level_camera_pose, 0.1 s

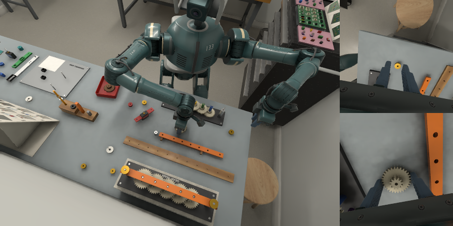R 97 772 370, 0 100 0, -33 0 -94, 62. L 412 652 346, 0 100 0, -33 0 -95, 26. Base. Camera 785, 5 86 50, 100 -5 0
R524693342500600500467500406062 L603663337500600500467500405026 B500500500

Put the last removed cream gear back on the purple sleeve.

R524689342500600500467500406048
